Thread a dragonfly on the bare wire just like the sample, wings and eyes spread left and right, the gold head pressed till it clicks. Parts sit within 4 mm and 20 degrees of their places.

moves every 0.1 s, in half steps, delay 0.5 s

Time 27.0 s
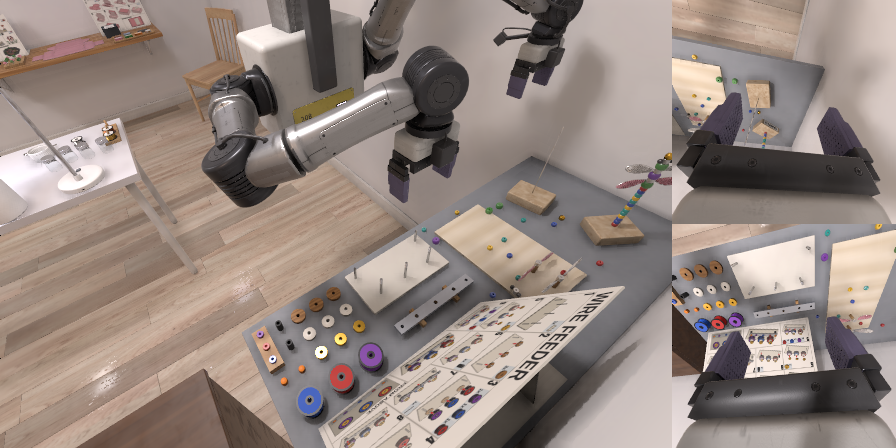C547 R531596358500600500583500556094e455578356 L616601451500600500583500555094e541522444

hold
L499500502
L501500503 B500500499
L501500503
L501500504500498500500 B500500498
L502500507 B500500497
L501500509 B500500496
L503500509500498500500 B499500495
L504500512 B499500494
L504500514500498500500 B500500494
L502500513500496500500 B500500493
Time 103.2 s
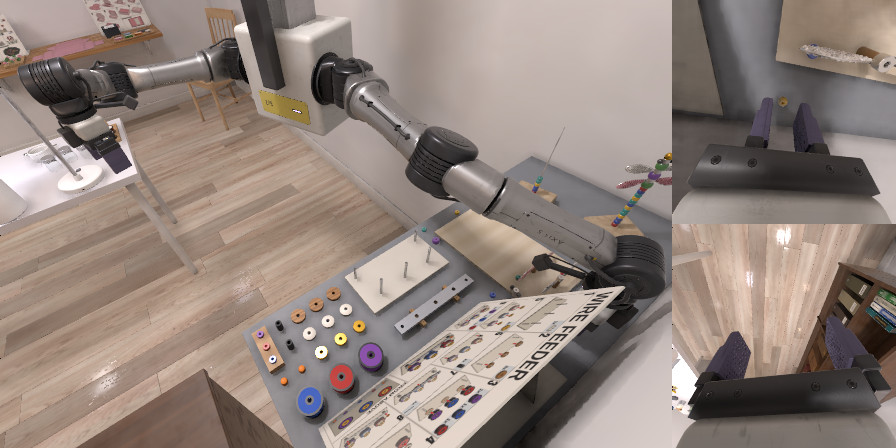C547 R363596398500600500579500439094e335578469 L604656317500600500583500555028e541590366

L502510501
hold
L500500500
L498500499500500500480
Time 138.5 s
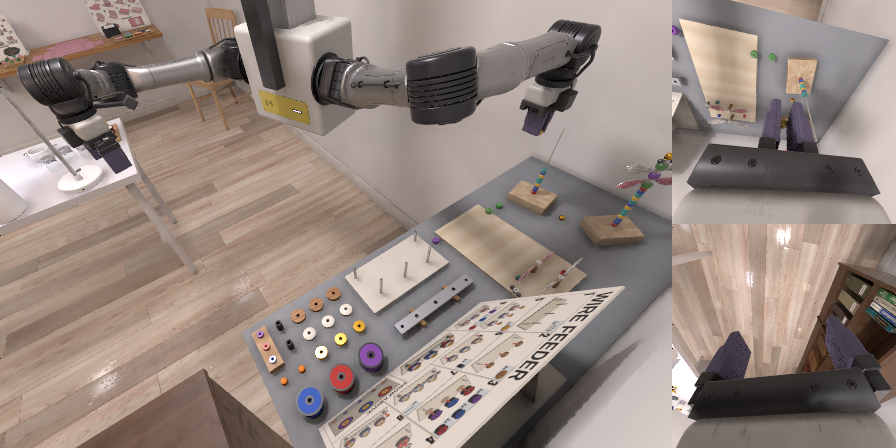C547 R363596398500600500579500439094e335578469 L609606413500600500583500555012e537557370

L500500500
hold
hold
L500504500
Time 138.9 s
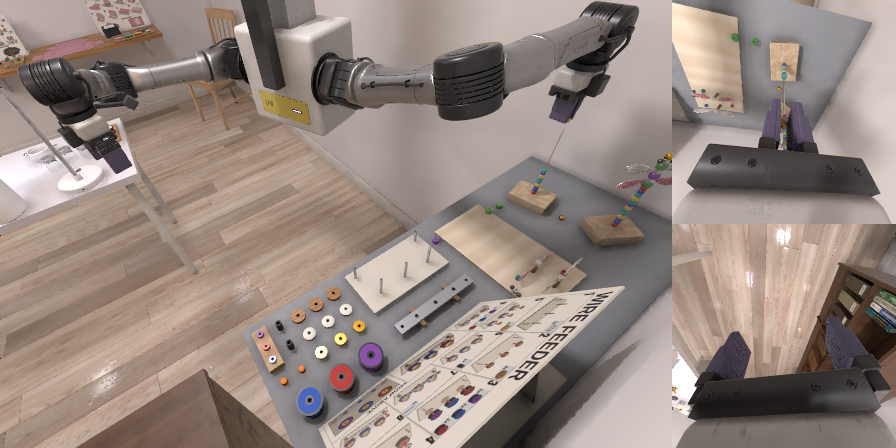C547 R363596398500600500579500439094e335578469 L622603415500600500584500555012e550559376

L500510500
L500512500
L500512500
L500510500
L500510500
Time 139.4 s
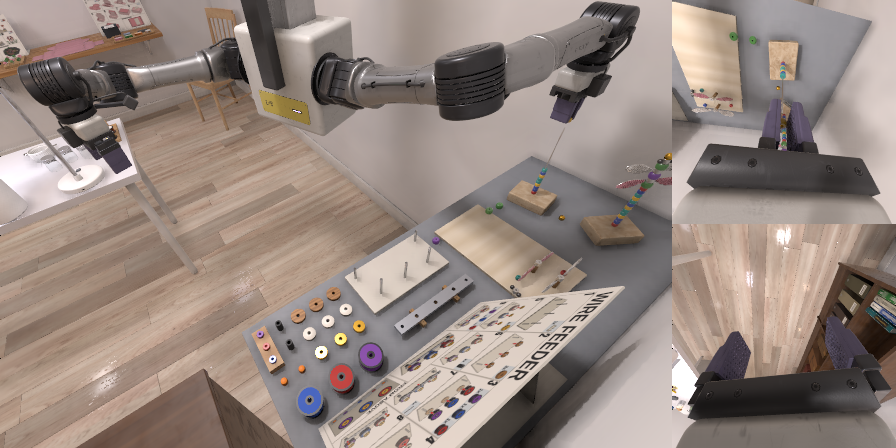C547 R363596398500600500579500439094e335578469 L622603415500600500584500555012e550559376

L500510500
L500510500
L500510500
L500510500
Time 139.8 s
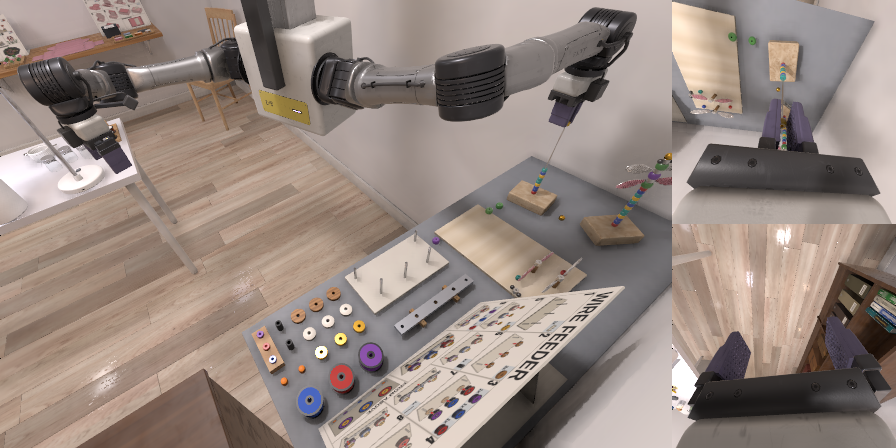C547 R363596398500600500579500439094e335578469 L622605415500600500584500555012e550560376

L500510500
hold
hold
hold
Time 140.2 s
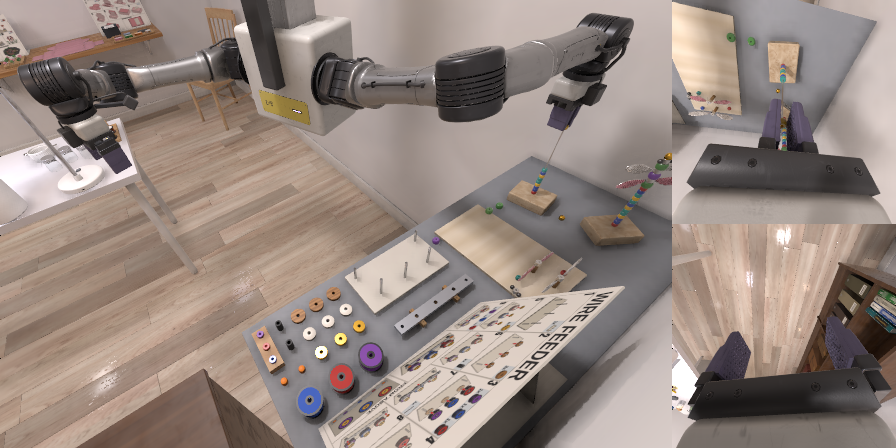C547 R363596398500600500579500439094e335578469 L622607415500600500584500555012e550560376

L500512500
L500526500
L500538500
L500544500
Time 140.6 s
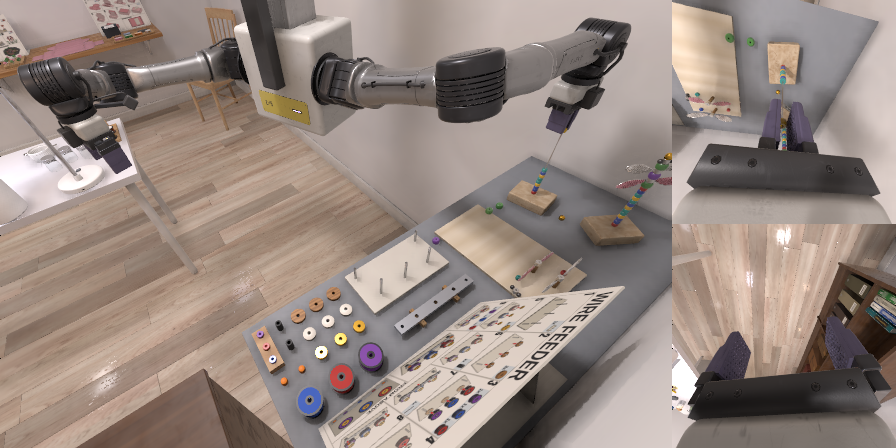C547 R363596398500600500579500439094e335578469 L622609415500600500584500555012e550560376

L500540500
L500530500500500500516
L500516500
hold
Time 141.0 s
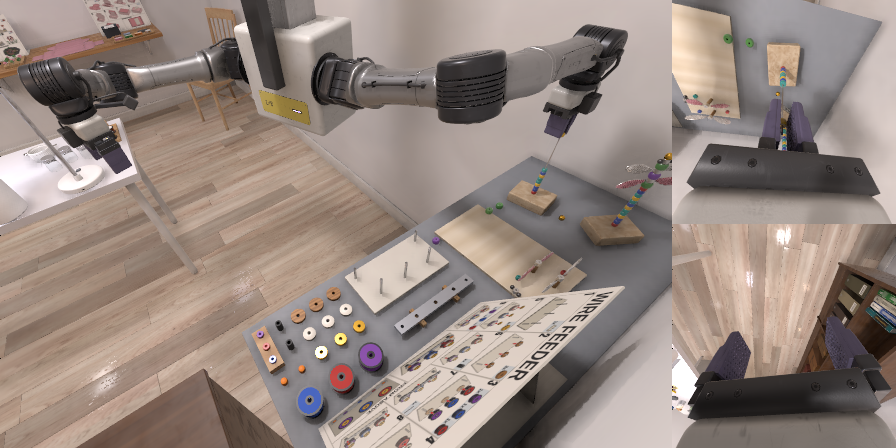C547 R363596398500600500579500439094e335578469 L622614415500600500584500555012e551561376

hold
hold
hold
L500496500
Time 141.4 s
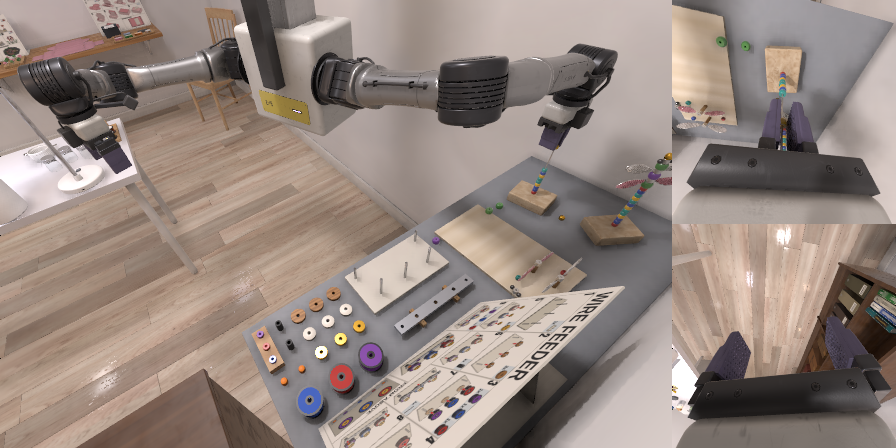C547 R363596398500600500579500439094e335578469 L622621415500600500583500555012e551562376

L500480500
L500458500
L501432498
L499416496500502500500
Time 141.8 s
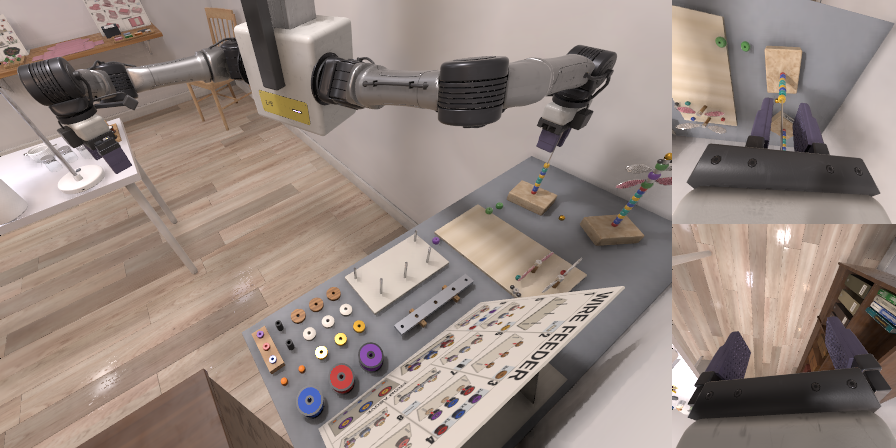C547 R363596398500600500579500439094e335578469 L622621415500600500583500555028e551563376

L490430473500510500500
L484456448500522500500
L479480436500532500500
L477498435500536500500
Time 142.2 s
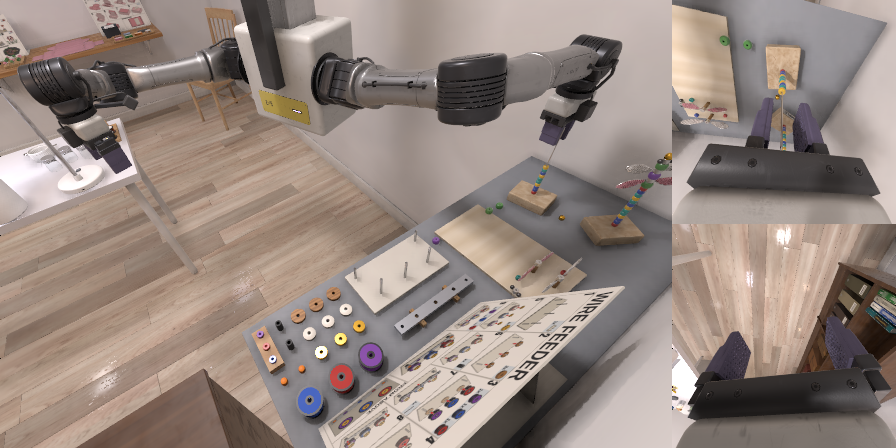C547 R363596398500600500579500439094e335578469 L622614415500600500584500555028e551562375

L478510438500538500500
L480516441500538500500
L480520441500536500500
L480524441498536499500
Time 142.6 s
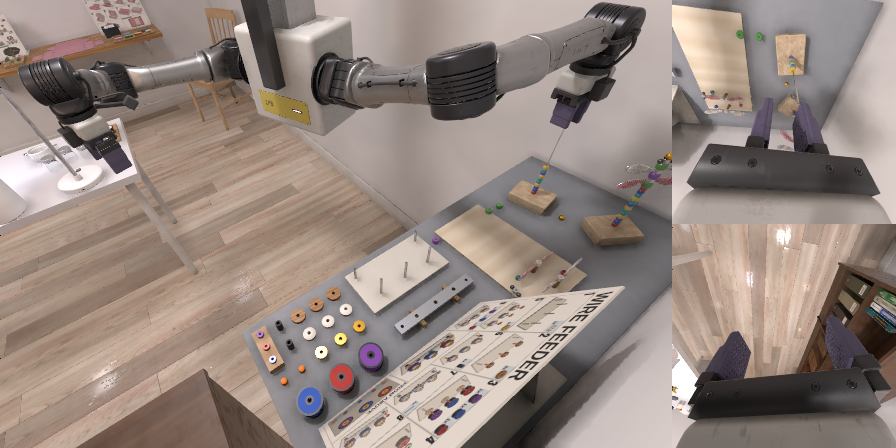C547 R363596398500600500579500439094e335578469 L620601407500600500589500545028e546558374

L479530442498538499500
L482532446500538500500
L482534446500538500500
L482538448500538500500
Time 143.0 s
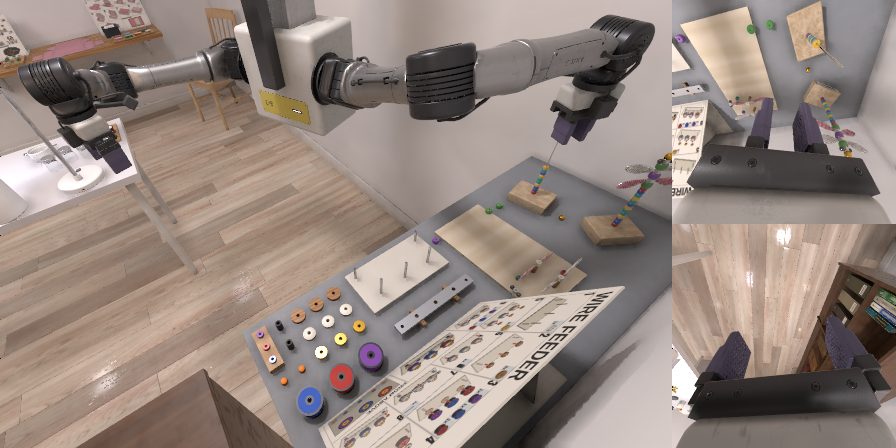C547 R363596398500600500579500439094e335578469 L615603394500600500598500517028e537556371

L483540450500536500500
L483540450500536500500
L484542453499538502500
L484546454500538500500e492500497
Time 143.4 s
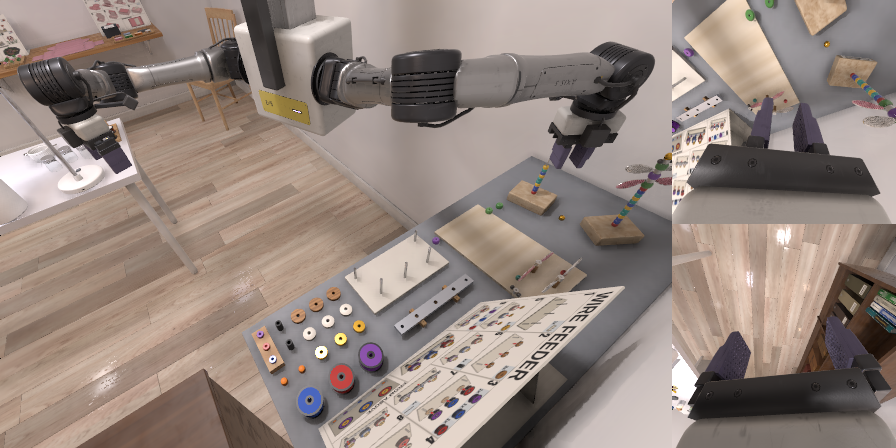C547 R363596398500600500579500439094e335578469 L610611380500600500599500485028e529556368

L485548457498538499500e495506496
L485548457498538499500e496514494
L488550460500536500500
L487552462500536500500
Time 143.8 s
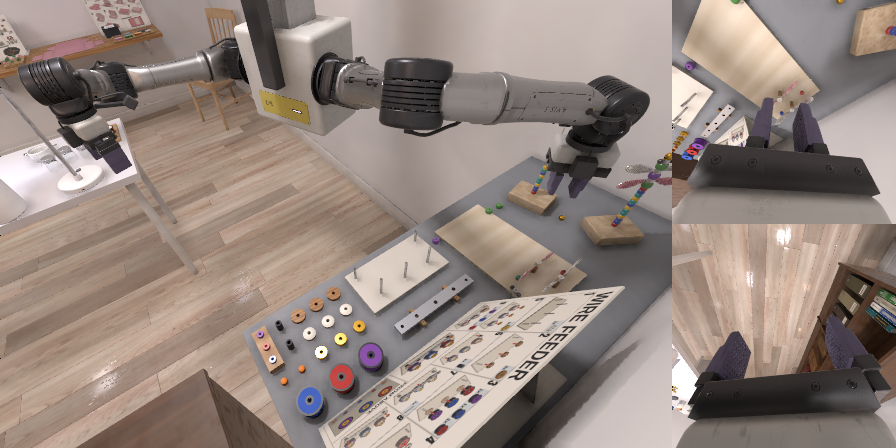C547 R363596398500600500579500439094e335578469 L607619370500600500592500461028e527558367

L488554466500536500500
L491554472500534500500
L494548481500524500500
L497540489500512500500
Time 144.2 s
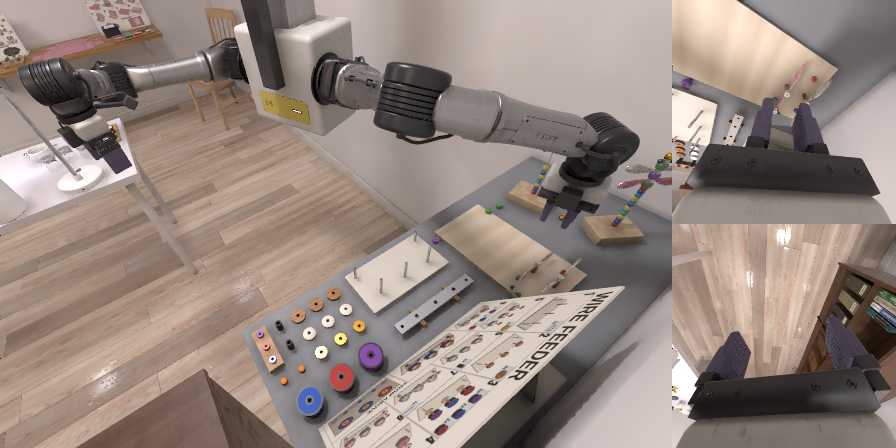C547 R362596398500600500579500439094e335578469 L603630360500600500577500436028e525559366

L497522495
hold
L500500500
hold
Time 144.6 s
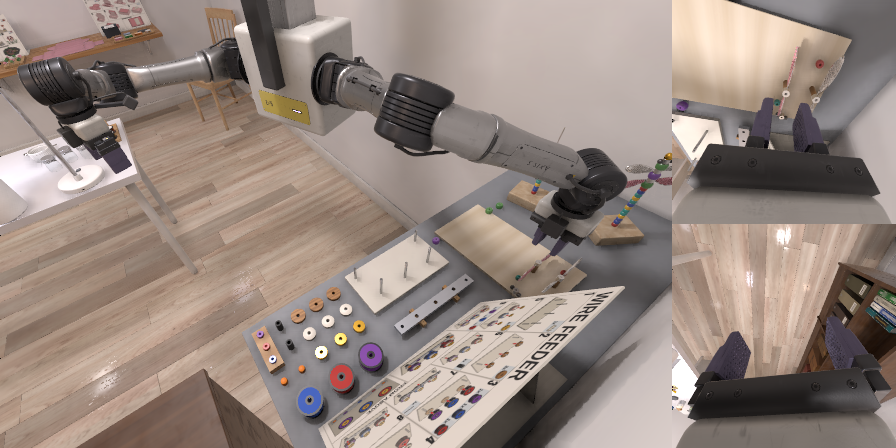C547 R362596398500600500579500439094e335578469 L601642353500600500557500418028e526564364

L502502501
L502514501
L500526500
L500530500498498499500
L500528500
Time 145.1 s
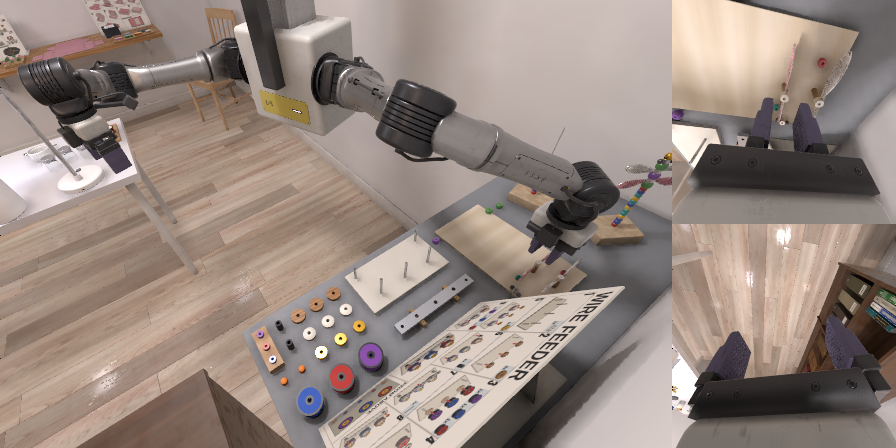C547 R363596398500600500579500439094e335578469 L601646352500600500555500416028e527566364

L500522500500500500500
L500518500
L500510500
L500504500
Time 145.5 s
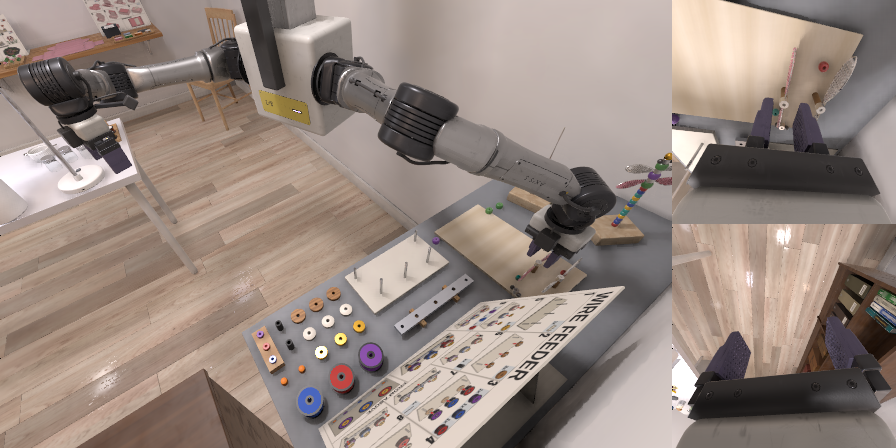C547 R363596398500600500579500439094e335578469 L601650352500600500555500417028e528568364

hold
L500500500500500500481
hold
hold
